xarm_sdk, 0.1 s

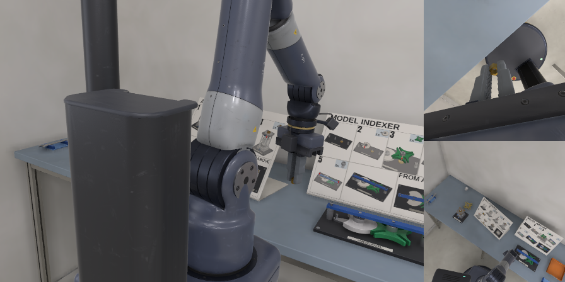R 355 -52 186, -1 0 -100, -43 -90 0, 12. Base. Camera -455 -280 523, 83 48 -30, 51 -86 5
arm.set_servo_cartesian([355.1, -52.2, 185.6, -180.0, 0.4, -25.7])
arm.set_gripper_position(93)
base.move(0.0, 0.0, 0.0)

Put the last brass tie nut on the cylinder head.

arm.set_servo_cartesian([354.9, -51.9, 185.7, -180.0, 0.5, -25.7])
arm.set_gripper_position(2)
base.move(-28.5, 17.8, 0.0)
